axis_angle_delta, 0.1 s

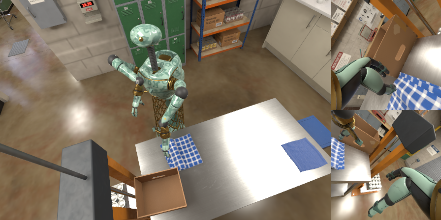R 328 13 259, 0 0 -100, 100 0 0, 81, tips 13 -10 103, 18 89 104, 3 90 105. L 471 292 143, 2 22 -98, -91 -41 -11, 32, tips 13 -17 105, 17 -62 105, 3 -62 105. Camera 722 527 1122, -44 -34 -83, -46 88 -11

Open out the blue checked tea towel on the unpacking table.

right position: 0.0 -0.1 0.0; rotation: 0.21 0.98 0.00 0.1
left position: -1.0 -1.3 -2.2; rotation: -0.53 -0.06 0.84 8.9; thumb: 0.0 0.1 0.0; middle: 0.0 0.0 -0.1
